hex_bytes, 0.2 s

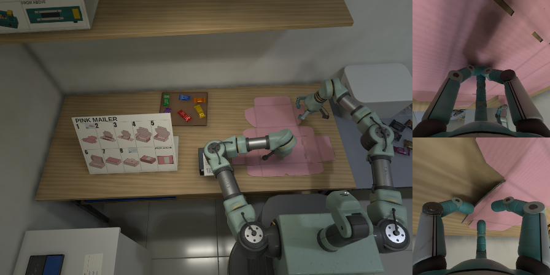R 441 1157 809, -28 95 13, -96 -28 -6, 37, tips 0 -23 129, 24 14 133, -25 14 133. L 306 1175 595, 14 95 27, -87 -1 49, 0, tips 0 4 145, 4 -4 145, -5 -4 147. Base. Camera 1192, -3 86 50, 100 4 0

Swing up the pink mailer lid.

8167A58657B680E7FEBF58008008008008008008008008007F97FA804800800800AD2800800800800800800800800800800802804
